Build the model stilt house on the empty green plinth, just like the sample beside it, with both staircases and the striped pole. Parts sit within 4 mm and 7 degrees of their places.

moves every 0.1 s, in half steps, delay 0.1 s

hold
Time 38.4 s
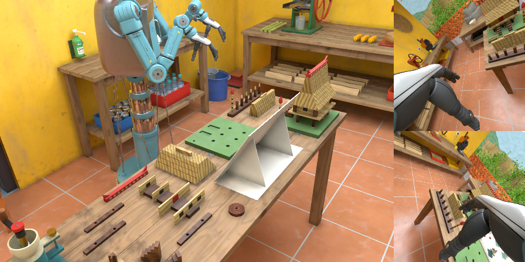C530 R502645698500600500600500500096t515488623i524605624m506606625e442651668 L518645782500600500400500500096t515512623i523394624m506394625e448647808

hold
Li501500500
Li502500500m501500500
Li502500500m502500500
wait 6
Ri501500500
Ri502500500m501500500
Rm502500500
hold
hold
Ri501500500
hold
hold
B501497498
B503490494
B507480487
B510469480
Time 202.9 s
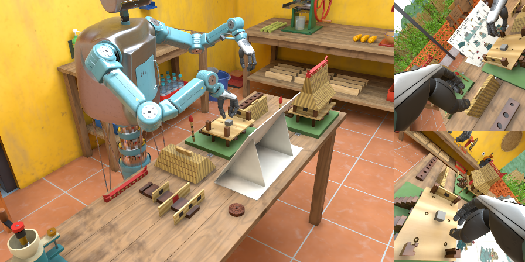C530 R523678594500600499590500544018t515530624i524564626m507563625e444649540 L555653680500600500441500581027t516474624i524432626m506432625e492638738

R446504401500534500500
R448506404500534500500
R447508407500532502500
R450508406500532502500
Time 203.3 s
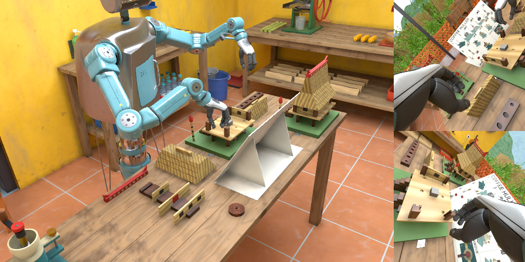C530 R512679574500600499598500521018t515530624i524564626m507563625e427648528 L555653680500600500441500581027t516474624i524432626m506432625e492638738

R450508404500532500500
R450512404500532500500
R450516404500534500500
R452520406500534500500
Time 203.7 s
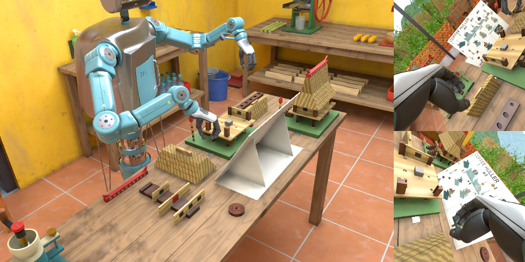C530 R501681554500600500600500498018t515530624i524564626m507563625e410643520 L555653680500600500441500581027t516474624i524432626m506432625e492638738

R452522406500532500500e434454472
R452522406500532502500e438448473
R452520406500532500500
R450520406500532500500
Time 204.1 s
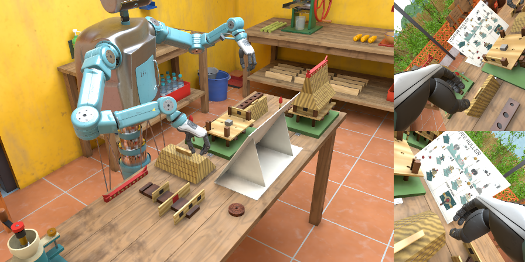C530 R491685534500600500597500474018t515530624i524564626m507563625e397633515 L555653680500600500441500581027t516474624i524432626m506432625e492638738

R448522405500532500500
R448522404500532500500
R450524406500532500500
R454528415500530500500
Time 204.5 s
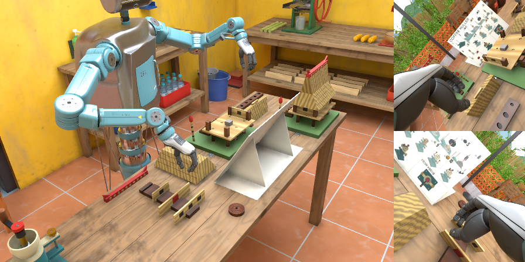C530 R480690514500600500588500453018t515530624i524564626m507563625e388619512 L555653680500600500441500581027t516474624i524432626m506432625e492638738

R462536428500524500500
R473538455500516502500
R487536480
R497522495498502500500
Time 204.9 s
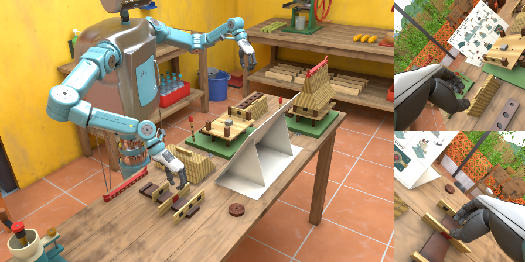C530 R473697502500600501580501440018t515530624i524564626m507563625e387618512 L555653680500600500441500581027t516474624i524432626m506432625e492638738

hold
R500502502
hold
hold
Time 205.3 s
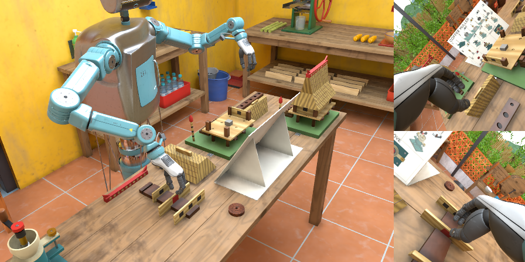C530 R473699502500600500580500440018t515530624i524564626m507563625e387619512 L555653680500600500441500581027t516474624i524432626m506432625e492638738

R496520499
R492540499t500503500i500496500m500498500
R494544499t500505500i500494500m500495500
R498534500i500494499
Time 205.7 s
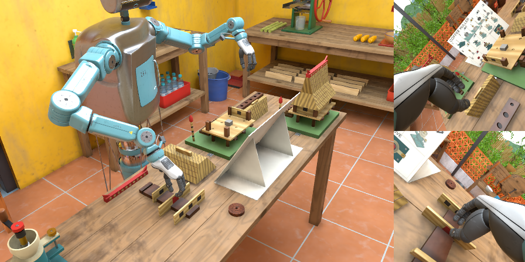C530 R472704501500600500580500440015t515531624i524562626m507562625e387623513 L555653680500600500441500581027t516474624i524432626m506432625e492638738

R500518502t500504500i500494499m500495500
R500508500t500504500i500494500m500495500
Rt500504500m500495500
R500500500t500501500i500501500m500495500
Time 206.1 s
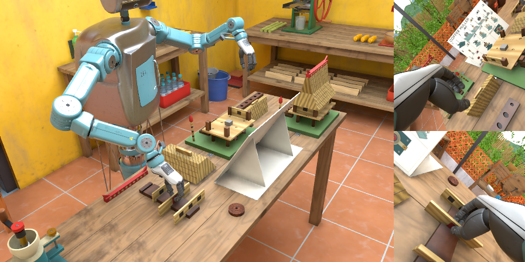C530 R472708501500600500580500440004t515536624i524555626m507556625e387626514 L555653680500600500441500581027t516474624i524432626m506432625e492638738

Rt500503499i500498499m500499499
Rt501508497i499495498m499498498
Rt501513496i499493498m499496497
Rt501513495m499494497
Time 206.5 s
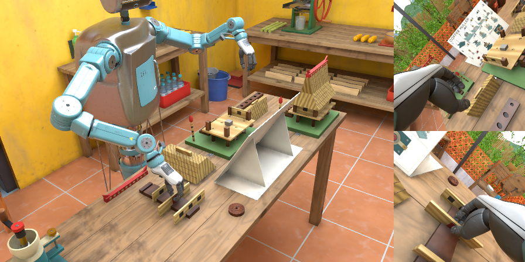C530 R471707501500600500580500440002t515537624i524554625m506555625e387626514 L555653680500600500441500581027t516474624i524432626m506432625e492638738

Ri498493498
R500484500t501512496i498493497
R500458500
R504430511
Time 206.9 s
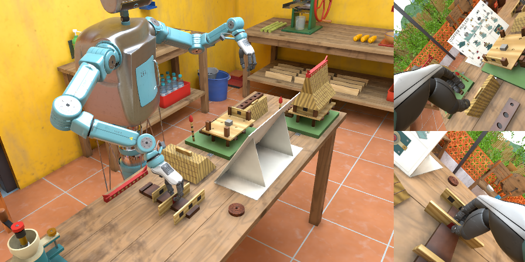C530 R472705501500600500580500440001t515538624i524554625m506554625e387622513 L555653680500600500441500581027t516474624i524432626m506432625e492638738

R509412528
R519416552502500502500
R532432575
R539452590
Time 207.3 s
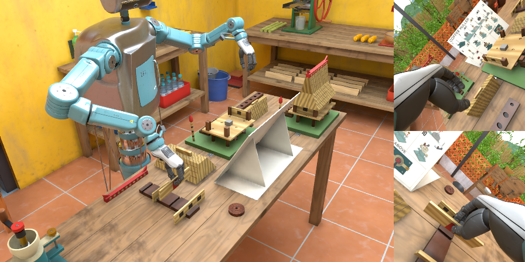C530 R474689509500600500580500439001t515537624i524553625m506554625e388616511 L555653680500600500441500581027t516474624i524432626m506432625e492638738

R540462596500500500500e534594516
R540468598e549594521
R538470596e562588527
R538472596e573582533
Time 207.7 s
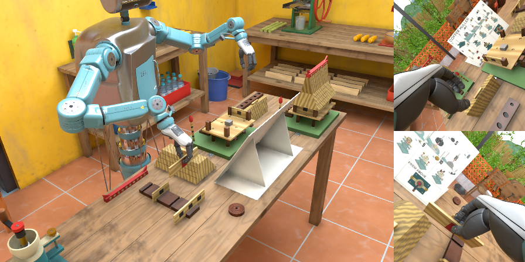C530 R483681529500600500580500439001t515537624i524553625m506554625e397635515 L555653680500600500441500581027t516474624i524432626m506432625e492638738

R538474598e586574540
R537476600e594566545
R540476598e599554552
R538478598e599544558
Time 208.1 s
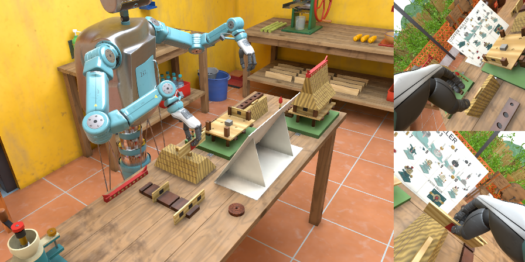C530 R491675549500600500580500439001t515537624i524553625m506554625e416649525 L555653680500600501441500581027t516474624i524432626m506432625e492638738

R535480600e597534562
R537482600e596524568
R543484601e600490552
R543488603e606448531
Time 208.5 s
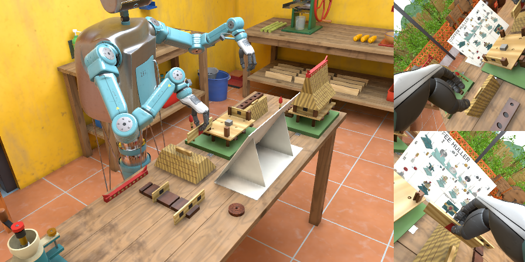C530 R499671570499600500580501439001t515537624i524553625m506554625e437652537 L555653680500600501441500581027t516474624i524432626m506432625e492638738

R541490601e603428526
R540494598e594436543
R540496598e581456559
R542496599502500498500e570470573
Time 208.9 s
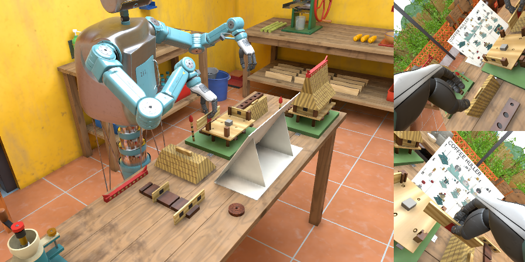C530 R507670591499600499579500439001t515537624i524553625m506554625e457640546 L555653680500600501441500581027t516474624i524432626m506432625e492638738

R543496601e565468582
R540500598e557458579
R533510589e546456571
R523520565e532464550
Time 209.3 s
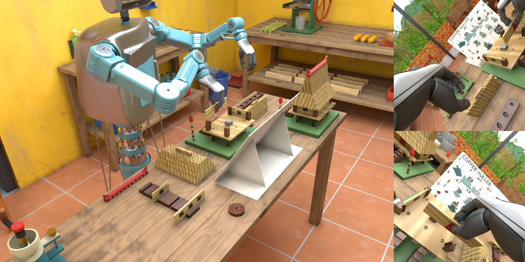C530 R516669612500600500579500439001t515537624i524553625m506554625e469632563 L555653680500600500441500581027t516474624i524432626m506432625e492638738

R511530532e516478525
R505526509e505490505
Re502496500
R500504500
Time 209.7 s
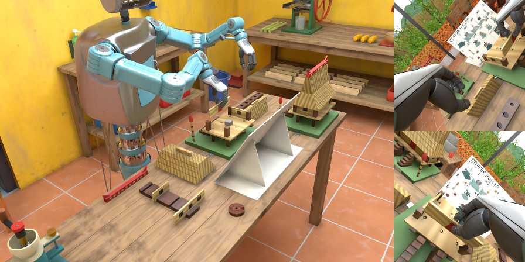C530 R519675618500600500579500439001t515537624i524553625m506554625e471629566 L555653680500600500441500581027t516474624i524432626m506432625e492638738

hold
hold
hold
Re504482499
Re511466498
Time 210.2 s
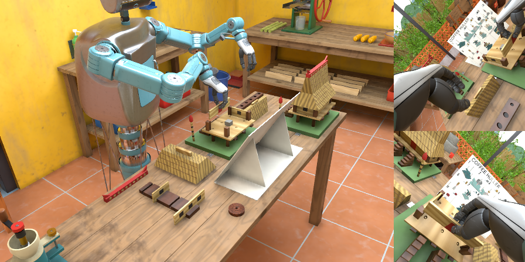C530 R518675618500600500579500439001t515537624i524553625m506554625e472628565 L555653680500600500441500581027t516474624i524432626m506432625e492638738

R500498500e511466498
Re506482501
hold
hold
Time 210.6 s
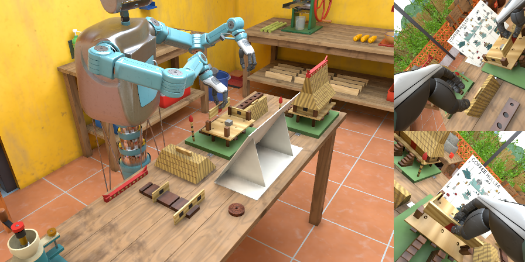C530 R518675618500600500579500439001t515537624i524553625m506554625e473623565 L555653680500600500441500581027t516474624i524432626m506432625e492638738

hold
hold
R500500500498502500500
R500500500496504501500
R502500500494504501500
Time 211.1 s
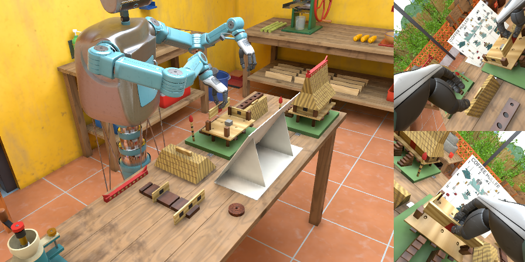C530 R518675618500600499579499438001t515537624i524553625m506554625e473623566 L555653680500600500441500581027t516474624i524432626m506432625e492638738

R502500500492504501500
R502502500
R500506502496502499500
R500510500
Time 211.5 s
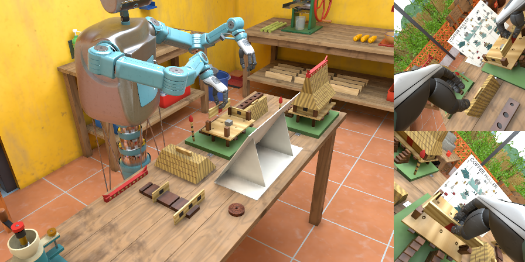C530 R519675618500600495577497437001t515537624i524553625m506554625e474623568 L555653680500600500441500581027t516474624i524432626m506432625e492638738

R500510500500500500500
R500506502
R500504502
R502502502
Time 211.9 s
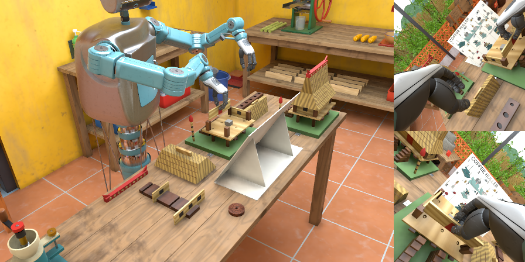C530 R519677619500600495577497437001t515537624i524553625m506554625e474624569 L555653680500600500441500581027t516474624i524432626m506432625e492638738

hold
Ri498492497m500495498
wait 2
R500500502
R502502502
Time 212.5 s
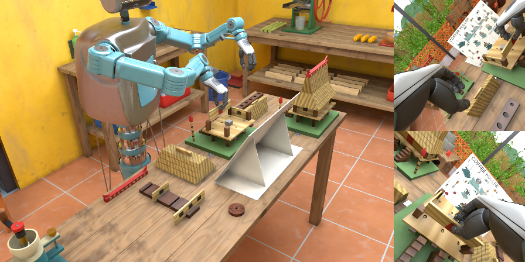C530 R519677619500600495577497437001t515537624i524553625m507554625e474624569 L555653680500600500441500581027t516474624i524432626m506432625e492638738

R504506503500502500500
R502510502
R500512500500500498500
R498512498503500496500
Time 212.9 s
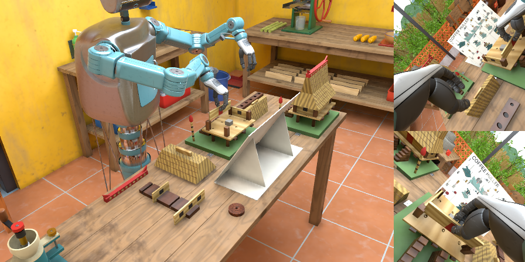C530 R519679619500600495577497436001t515537624i524553625m507554625e474625570 L555653680500600500441500581027t516474624i524432626m506432625e492638738

R497512495505500497500
R496510497507500495500
R496510497
R498510498502500498500
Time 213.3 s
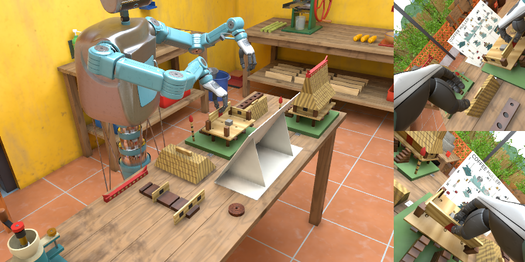C530 R519681619503600499577497436001t515537624i524553625m507554625e472627567 L555653680500600500441500581027t516474624i524432626m506432625e492638738

R500510500
R500510500
R500510500
R500510500
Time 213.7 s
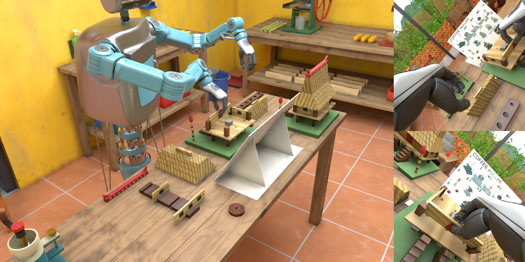C530 R519683619503600499577497436001t515537624i524553625m507554625e472628567 L555653680500600500441500581027t516474624i524432626m506432625e492638738

R502510500t503513496
R502512500
R500512500
R498510500
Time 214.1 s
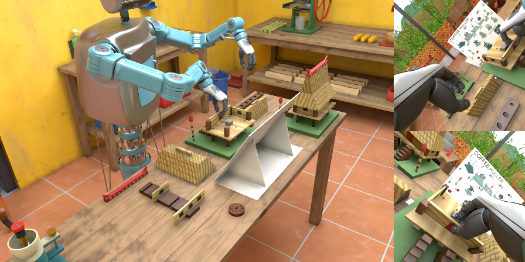C530 R519685619503600499577497436001t515537624i524553625m507554625e472629568 L555653680500600500441500581027t516474624i524432626m506432625e492638738

R498510498
R500512498
R500512500
R500510502
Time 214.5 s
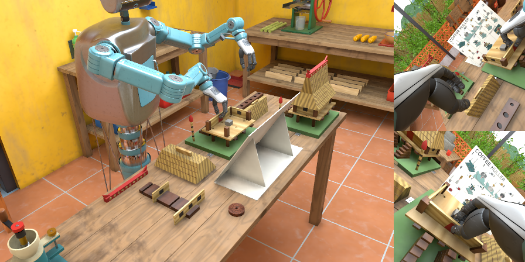C530 R519688618503600499577497436001t515537624i524553625m507554625e471631568 L555653680500600500441500581027t516474624i524432626m506432625e492638738

R500508502e502496502
hold
R500500500
hold
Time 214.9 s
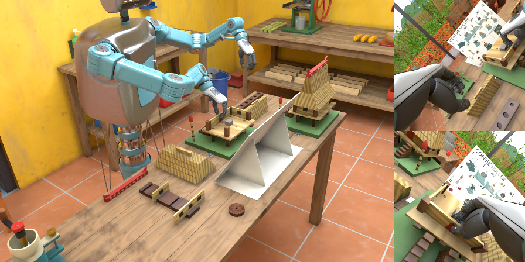C530 R519688619503600499577497436001t515537624i524553625m507554625e472630568 L555653680500600500441500581027t516474624i524432626m506432625e492638738

hold
hold
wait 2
R500502500t501509497i498495498m500497498e496508499
Rt500503499i500498499m500499499
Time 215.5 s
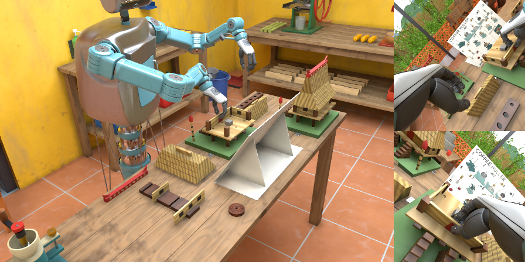C530 R519688619503600499577497436001t515537624i524553625m507554625e471630568 L555653680500600500441500581027t516474624i524432626m506432625e492638738

Rt500499500i500501500m500501500
Rt500499500i500501500m500501500
Rt500498500i500502500m500502500
R498496498t500498500i500502500m500503500
R499470496t500494500i500508500m500507500
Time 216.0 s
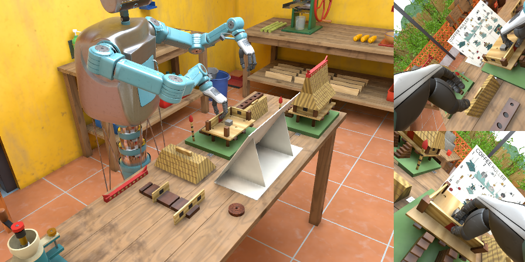C530 R518688618503600499577497436006t515535624i524556625m507557625e471631568 L555653680500600500441500581027t516474624i524432626m506432625e492638738

R496442487t500495500
R488446453t500497500
R478468415500498502500e477478413
R473488390e461482396
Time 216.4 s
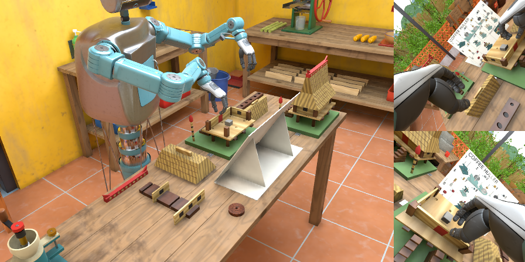C530 R516678609503600499577497436017t515530624i524563625m507563625e469626557 L555653680500600500441500581027t516474624i524432626m506432625e492638738

R471496385e450484394
R473500386e441486398
R473500386500500502500e431484405
R471500385502498502500e423482409
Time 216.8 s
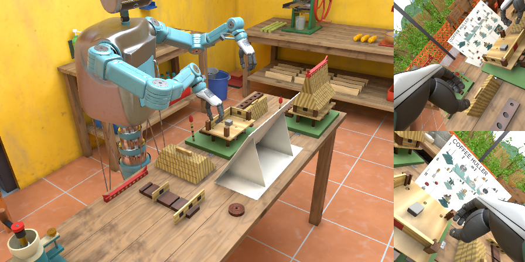C530 R510678585503600499577497437018t515530624i524563625m507563625e457623536 L555653680500600500441500581027t516474624i524432626m506432625e492638738

R471500385e415480416
R471504387e412482426
R471508389500500502500e408482435
R469512389e406482445
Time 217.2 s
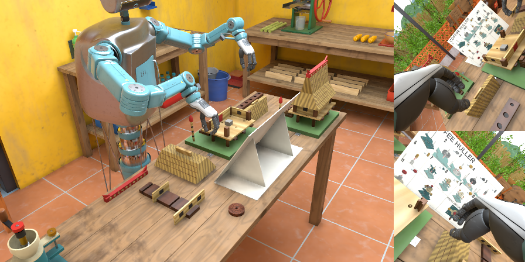C530 R504678562502600500578499437018t515530624i524563625m507563625e439619520 L555653680500600500441500581027t516474624i524432626m506432625e492638738

R469516387e405482453
R471518385500498500500
R475520386
R475520388
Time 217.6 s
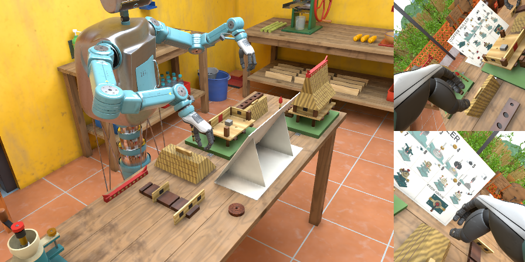C530 R498682538501600500579499438018t515530624i524563625m507563625e419616512 L555653680500600500441500581027t516474624i524432626m506432625e492638738

R474522392500500502500
R476524392
R476526392500498500500
R475526390500498500500
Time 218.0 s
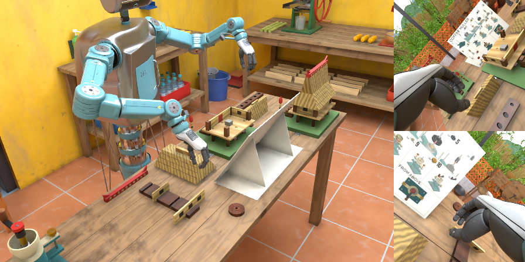C530 R492687515500600500579500439018t515530624i524563625m507563625e406614510 L555653680500600500441500581027t516474624i524432626m506432625e492638738

R473528388
R476530396
R479532413500500500500
R487536445e504504501
